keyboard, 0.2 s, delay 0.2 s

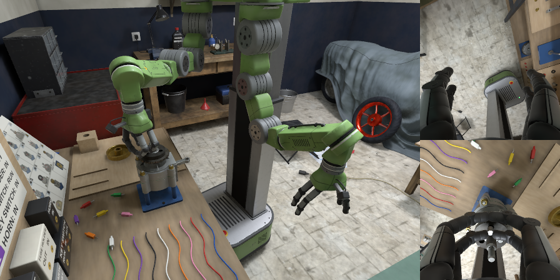R -221 436 635, 1 100 0, -79 0 62, 0, tips 19 -7 130, 18 4 130, -18 11 131, -18 -11 131. L 340 576 535, 0 100 0, -100 0 -3, 126, tips 18 74 147, 18 -74 147, -18 -74 147, -18 74 147. Base. Camera 645, 0 52 85, 100 1 0

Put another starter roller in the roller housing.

R> f7 w1
